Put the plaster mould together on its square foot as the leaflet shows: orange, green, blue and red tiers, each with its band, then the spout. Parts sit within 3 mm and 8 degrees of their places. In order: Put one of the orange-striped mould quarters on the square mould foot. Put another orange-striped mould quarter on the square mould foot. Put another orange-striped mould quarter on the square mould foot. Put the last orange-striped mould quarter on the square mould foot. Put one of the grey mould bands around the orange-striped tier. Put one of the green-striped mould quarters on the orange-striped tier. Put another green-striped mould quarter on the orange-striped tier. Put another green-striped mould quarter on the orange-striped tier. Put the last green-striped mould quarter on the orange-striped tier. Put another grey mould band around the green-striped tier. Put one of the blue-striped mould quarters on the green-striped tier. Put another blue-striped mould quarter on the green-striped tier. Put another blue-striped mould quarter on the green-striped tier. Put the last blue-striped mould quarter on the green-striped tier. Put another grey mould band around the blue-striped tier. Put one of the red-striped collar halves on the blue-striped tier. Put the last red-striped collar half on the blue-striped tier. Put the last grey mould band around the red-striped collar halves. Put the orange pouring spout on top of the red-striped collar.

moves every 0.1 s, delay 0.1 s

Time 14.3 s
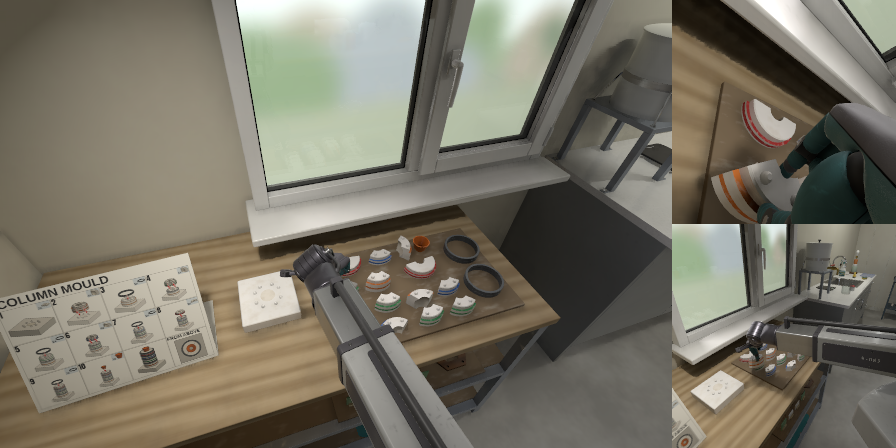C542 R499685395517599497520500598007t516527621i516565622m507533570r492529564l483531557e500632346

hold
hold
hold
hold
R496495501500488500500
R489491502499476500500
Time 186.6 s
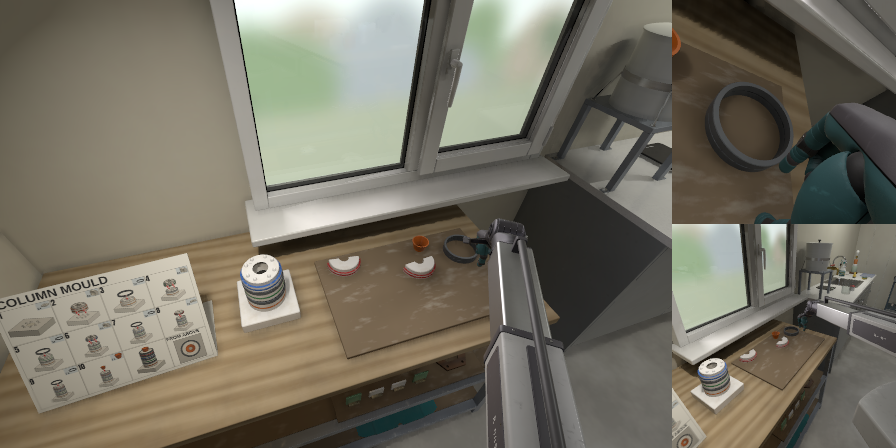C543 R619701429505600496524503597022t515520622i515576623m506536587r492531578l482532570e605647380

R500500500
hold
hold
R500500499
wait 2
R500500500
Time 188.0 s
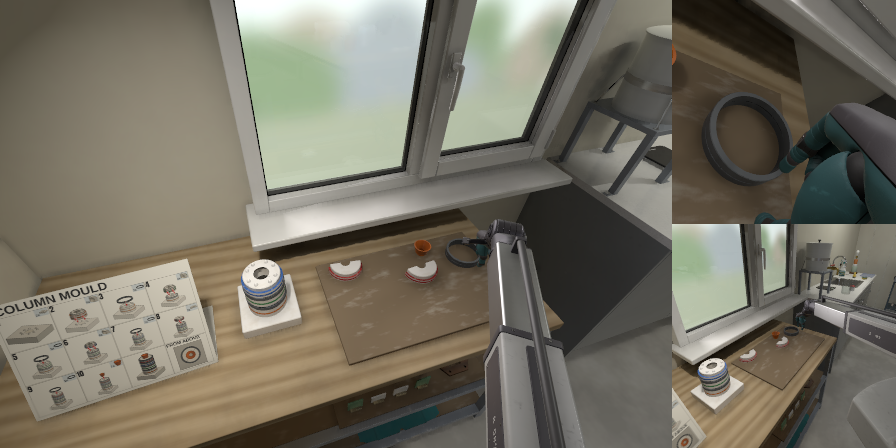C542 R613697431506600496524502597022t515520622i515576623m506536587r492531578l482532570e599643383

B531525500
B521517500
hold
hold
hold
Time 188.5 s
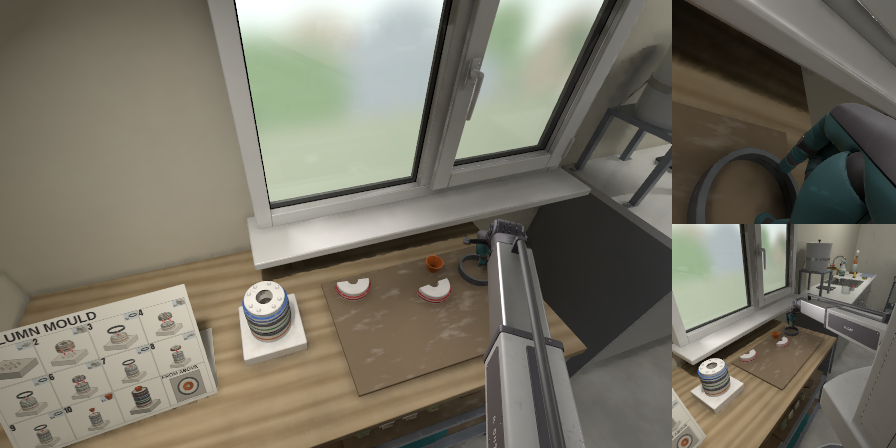C543 R615702428506600496523503597022t515520622i515576623m506536587r492531578l482532570e602646377

hold
R500501501
Rt500497501i500504500m500501501
Rt500483503i501521497m499510512r499502504l500501502
Rt498464499i503542487m497541527r496525529l497511519
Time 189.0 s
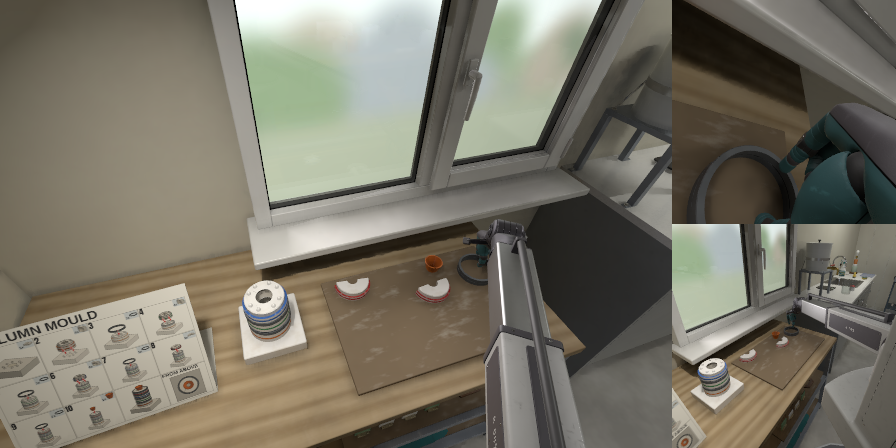C543 R615701429506600496523502597023t515519622i515576623m506536587r492531578l482532570e601647379

Rt499456489i502543481m496576521r493563536l491541532
Rt499463483i505531481m499577505r495591516l486575517
Rt499478485i504514489m501552492r499571497l488578489
Rt501490491i503508493m501523492r503537488l493551476
Rt502496495m501511494r502515490l501518485
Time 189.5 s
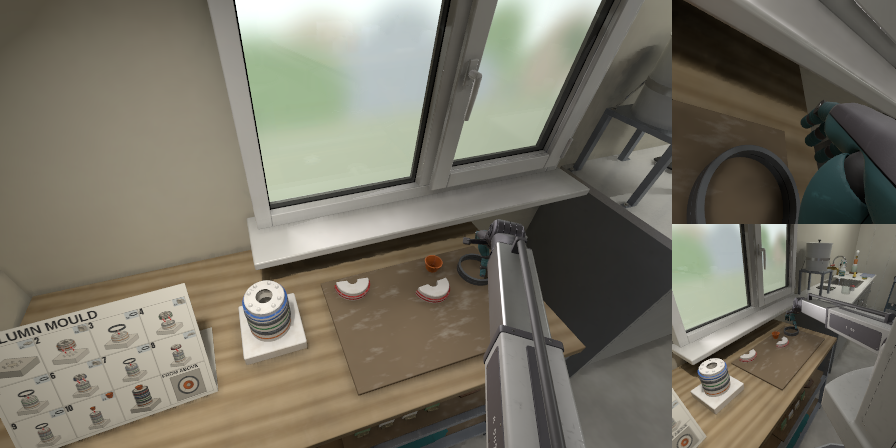C542 R617698428506600496523502597093t513466609i520627602m504624608r486622607l467612590e603644379

Rm500506496r501508494l501506491
R501503500t501501500i501495504m500498503r500499502l503497503
R501511501t500505503r500497504l502496505
R501519501i500494505m500495505r500495504l501497504
R500522501t500506503i500495504m500494504r500494505l501498503
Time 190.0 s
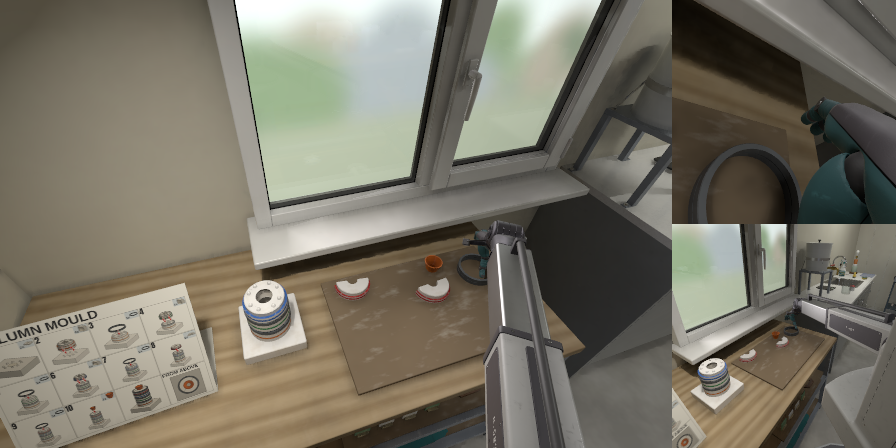C542 R617701428506600496523503597093t515465606i521626603m504628607r487628604l470619583e603646379

R500520501500500499500t500505505i500496504m500495504l501498502
R501516501t500502502i500500501m500498500
R501510500t500505503i500498501m500498501
R501504500t500501502i500498501m500499501
Rt500503502i500497502m500499501
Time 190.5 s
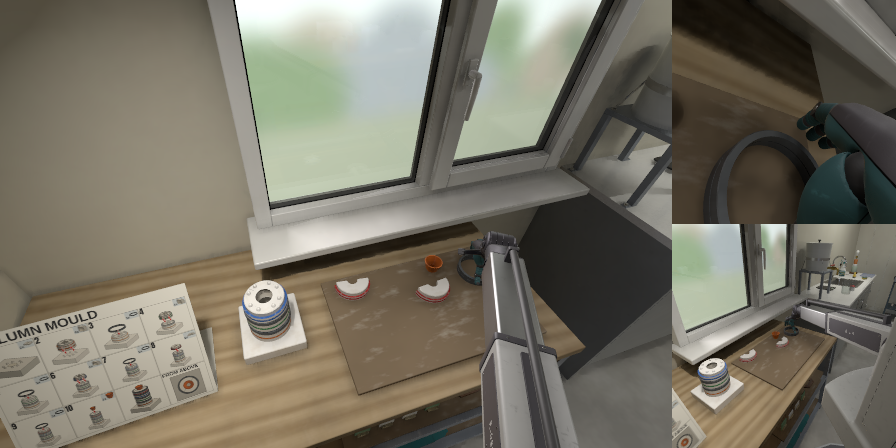C542 R617710429507600496523502597093t515472611i521622607m504622611r488622609l471616586e603654379

Rt500498499i500501500m500501500r500499501l500501499
Rt500501501i500498502m500497502r500495503l501498502
Rt500506503i500494504m500494505r500492506l501495505
Rt500510506i500490507m500490507r500495504l501492507
Rt500510505i500495503m500495503r500496503l500492507
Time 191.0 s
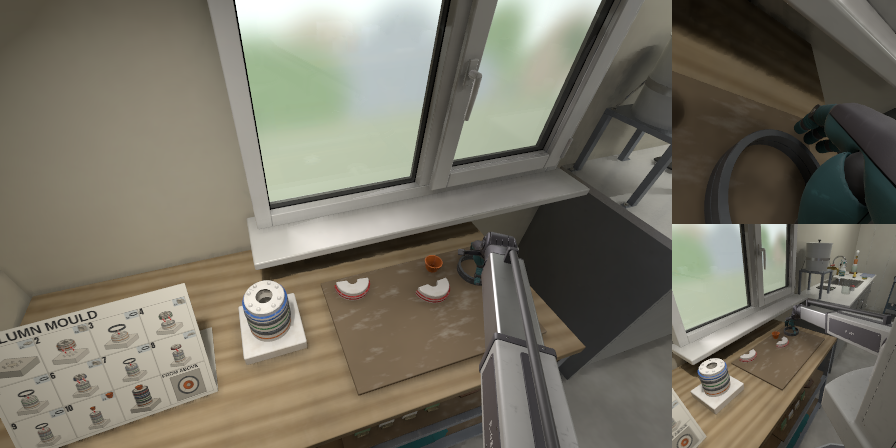C542 R617711429507600496523502597093t515476615i521616611m504618615r488616613l471613589e603654380

Ri500496503m500495503r500495503l500496503
Rt500500501i500499500m500499500r500494503l500496503
Rt500494497i500496502m500497501r500495503l500497502
Rt500499500i500495502m500496501
Rt500504502i500494503m500495502r500501500l500501500
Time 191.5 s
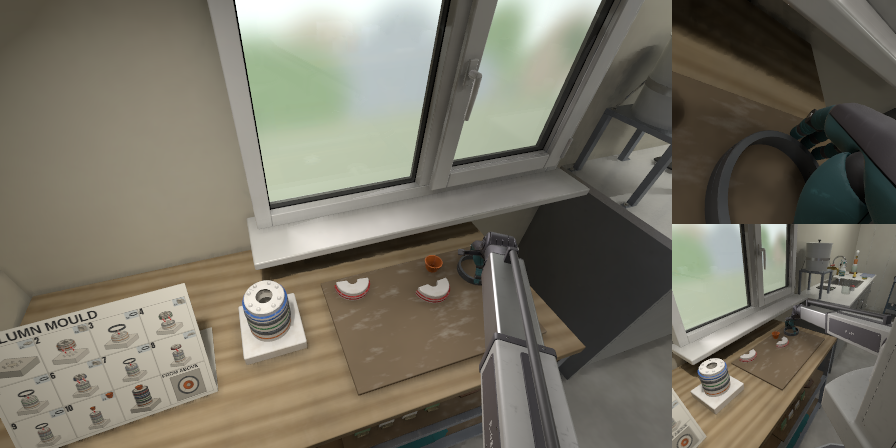C542 R617710429507600496523502597093t516479618i521610615m504612618r488609617l471605596e603654379

Rt500509503i500494503m500495502r500497502l500497502
Rt500511502i500493503m500495503r500495502l500495503
Rt500512502i500491504m500493504r500492502l500494504
R501499500m500493503r500497501
R501497500t498509502i500492503r500499501
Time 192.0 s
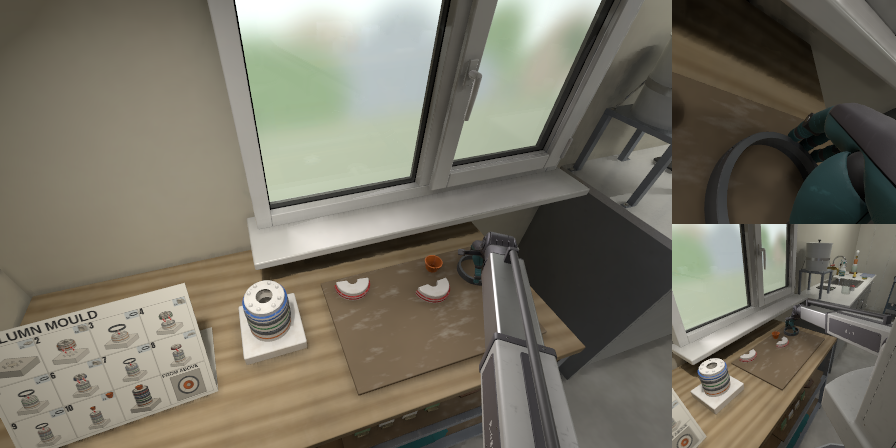C542 R617710429507600496523502597093t517482618i521608617m504610621r487607619l471600599e603654379

R501491500t497507501i500493502m500495501r501501500
R500483500t497505500i500494502r501497501
R500480500t497503500i500494502m500495501
R501483500t498502500i499495502m500495501
R501490500
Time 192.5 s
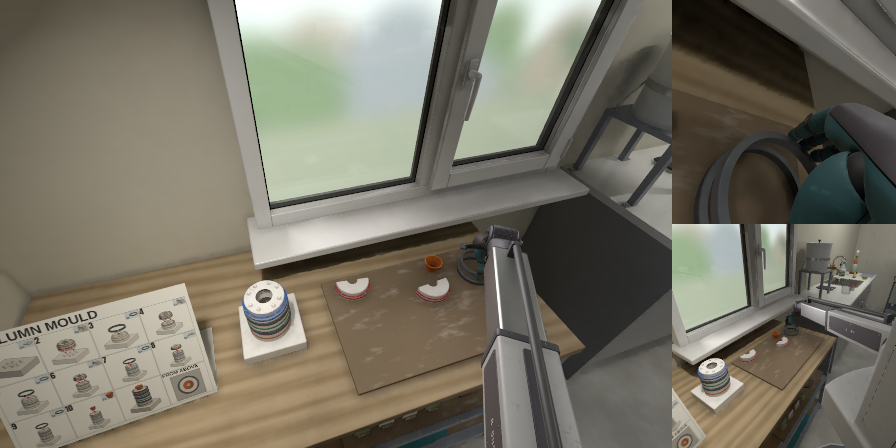C542 R617703429507600496523502597093t516482618i522609616m504611621r488607619l471599600e603648379

R501496500t498502500r500498501
Ri500496502m500496501
Rt498501500
R500499499t499501500
R490495496500498500500
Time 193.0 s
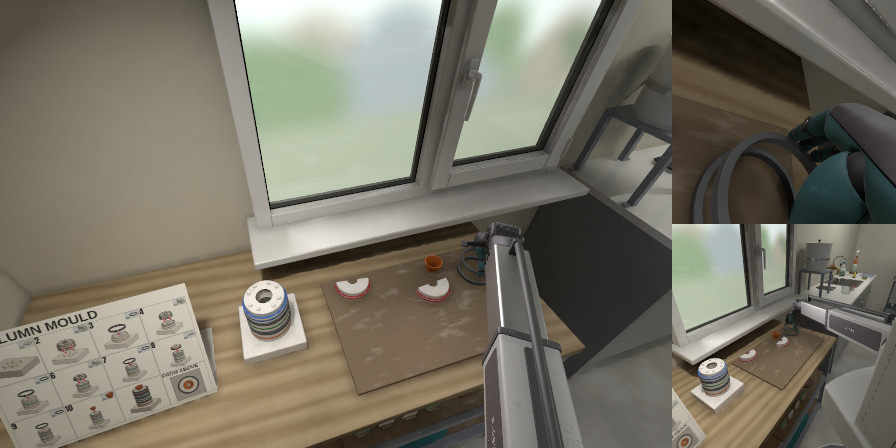C542 R617701429507600496523502597093t516481618i521609617m504611621r487608619l471599600e603646379

R477490492500494500500
R465486488500492500500
R457483486500492500500
R454483485500492500500t498501500
R453483485500493500500
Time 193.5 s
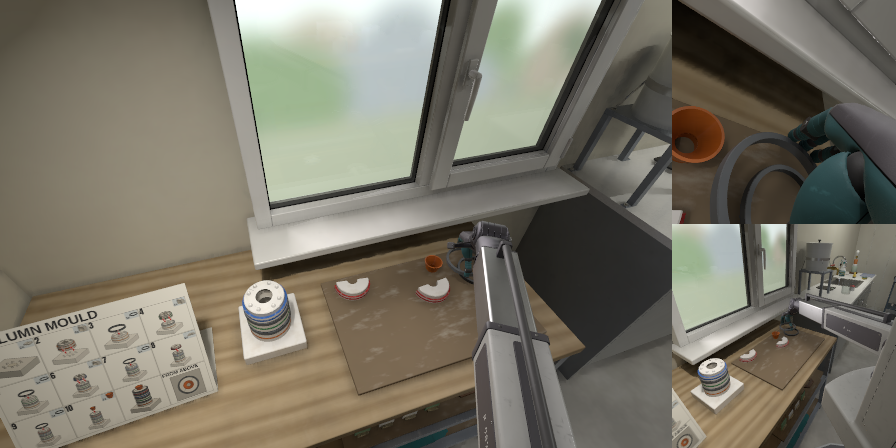C542 R599694423508600497512502599093t516481618i521609617m504611621r487607619l471599600e592641373

R454484485500493501500
R453485484500494501500
R453485484500494500500
R453485485500494500500t499501500
R453486485500494501500
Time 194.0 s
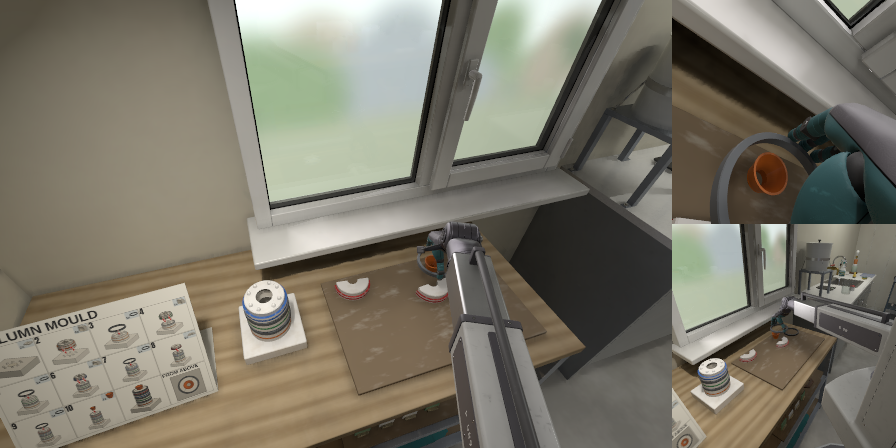C542 R573686414509600499499501600093t516481618i521609617m504610621r487607619l471599600e572633363

R453487484500494501500
R454487485500495501500
R454487485500495501500
R454488485500495500500
R453488484500495500500
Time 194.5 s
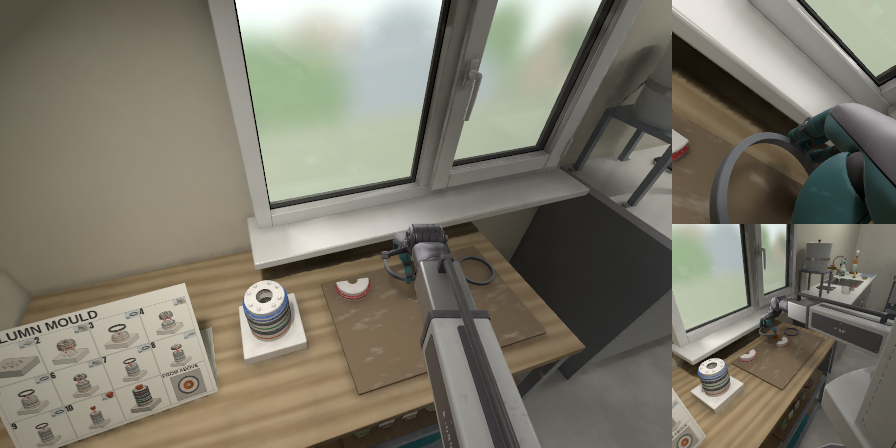C542 R546678405509600501489500599093t516481617i521609617m504610621r487607619l471599600e552627353

R452488484499494501500
R453489485499494501500
R453490485500495501500
R453489485500495501500
R453490485500495500500
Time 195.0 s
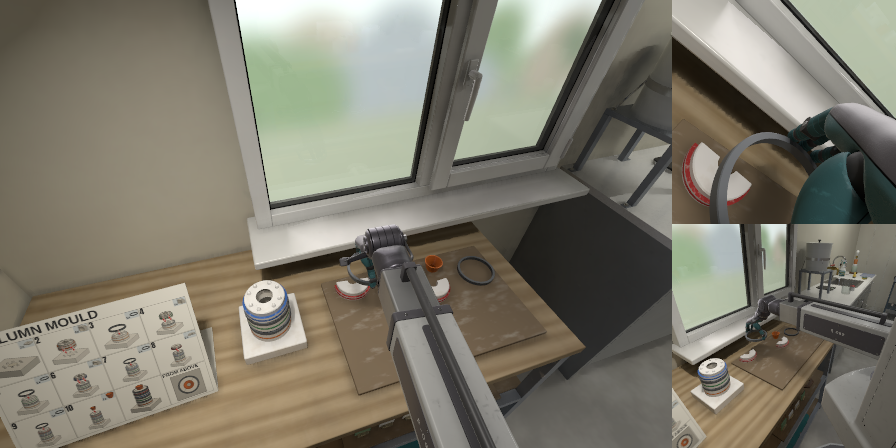C542 R519672396509600501479500598093t516481617i521609617m504610621r487607619l471599600e532622345

R453491485500494500500
R453492484500494501500
R452492484500494501500
R452493485500494501500
R452494485500494501500
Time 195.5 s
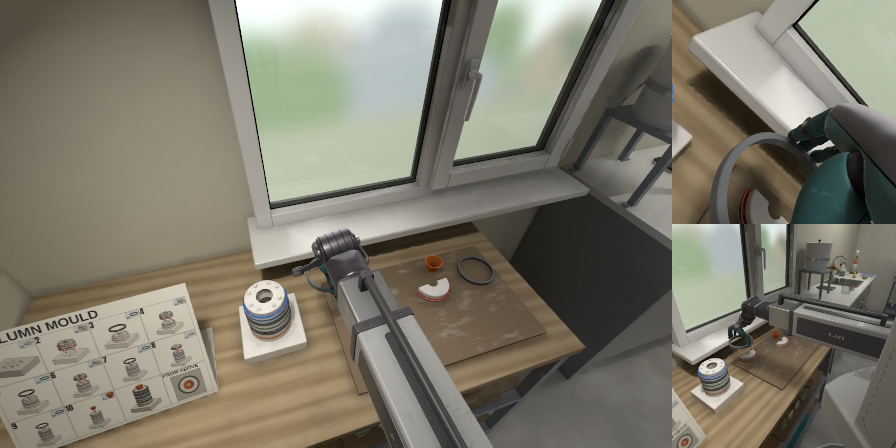C542 R492667387509600503468500595093t516481617i521609617m504610621r487607619l471599600e512618338

R453496485500493500500
R452498484500493500500
R452501485500492501500
R453504485500491501500
R461507488500492501500
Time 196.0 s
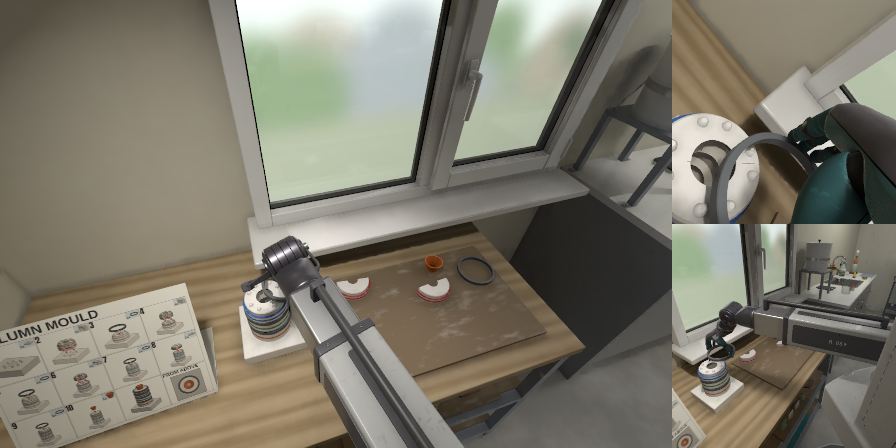C542 R464667378509599505455500590093t516481617i521609617m504610621r487607619l471599600e492617332

R472509491500493501500
R485506495
R496502499500498501500
hold
hold
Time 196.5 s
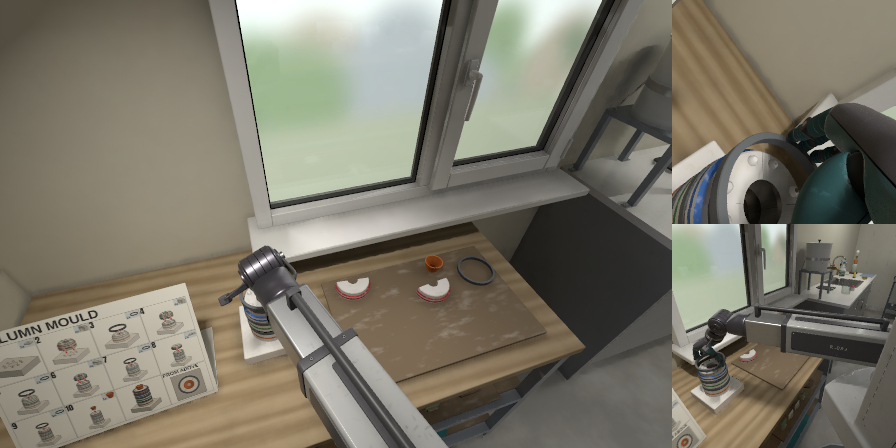C542 R453670375508600506448499585093t516481617i521609617m504610621r487607619l471599600e483620329

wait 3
R502499501
hold
hold
R501506500500500501500
R501512500
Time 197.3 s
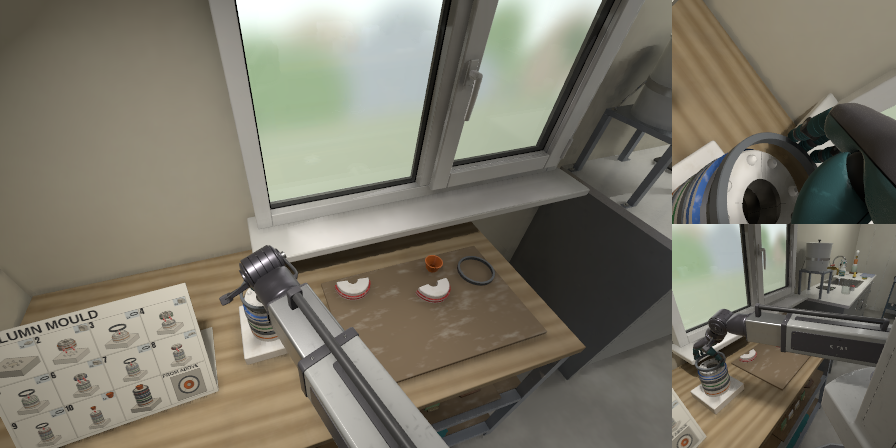C542 R453670375508600506448499585093t516481617i521609617m504610621r487607619l471599600e483620330

R502512500499500501500
R502508500
R501506500
R501506501
R501506501
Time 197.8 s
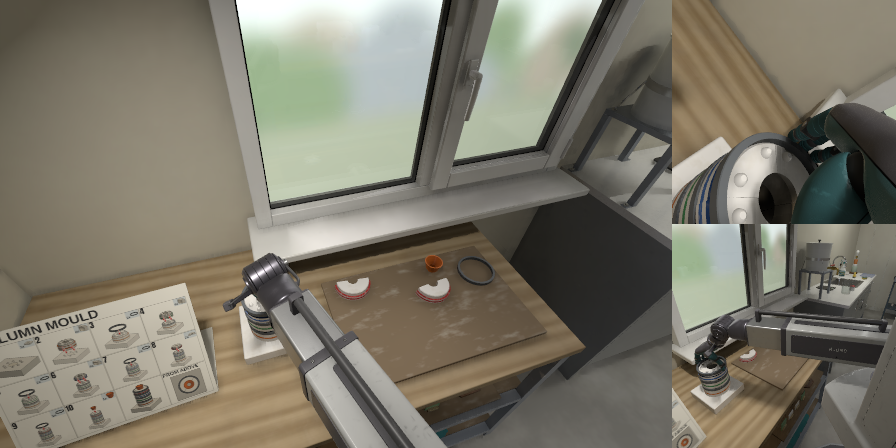C542 R453676374507600505448499585093t516481617i521609617m504610621r487607619l471599600e483624330

R502506501t497501500i500497501m500497501r500499500
Rt499500500i500499500m500499500
R501501500t500499500i500501500m500501500r500501500
Rl500501500
Rt498499499i500501500m500501499r500501500
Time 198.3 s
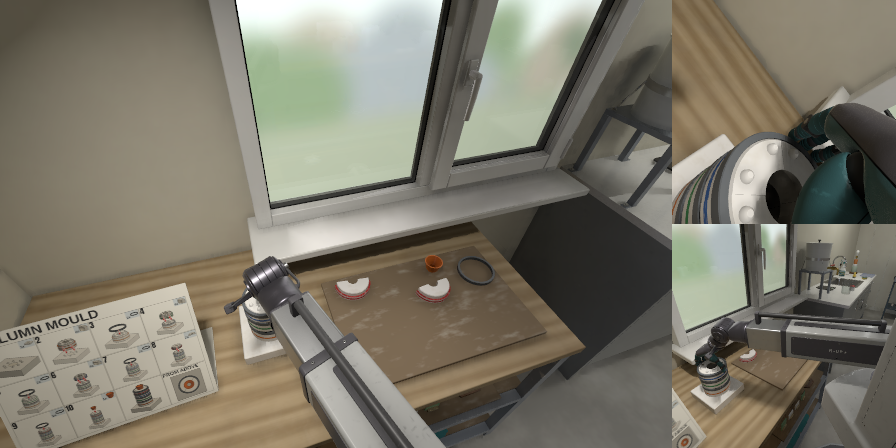C542 R453678374507600505448499585093t516480617i522610616m504612621r487608618l471599600e483626330

Rt499499499i500501499m500501499r500501499l500502499
Rt500497498i500504498m500503498r500504498l500503498
Rt500493497i500509494m500507495r501503498l501505497
Rt500492495i500511492m500509493r501510493l500513490
Rt500494495i500505494m500508493r500511492
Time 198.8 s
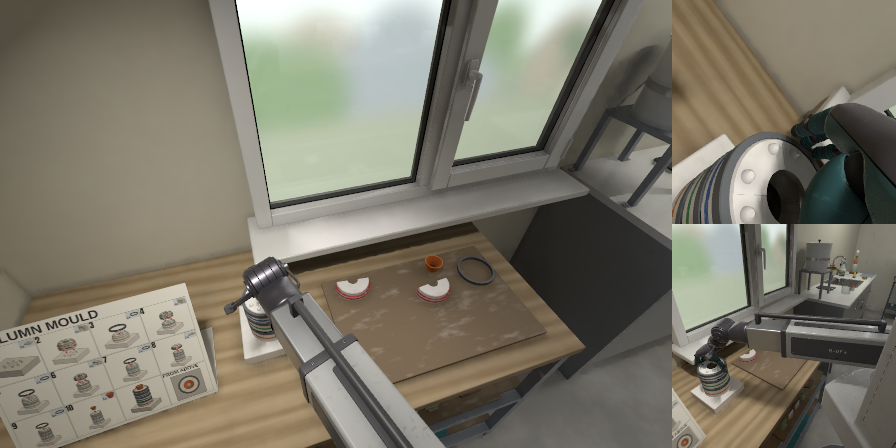C542 R453678374507600505448499585093t516474615i522617613m504617617r487612617l472604597e483626330

Rt501498497i500502496m500504496
Rr500504496l499505495
Rt505499499i500500499
hold
R502497501
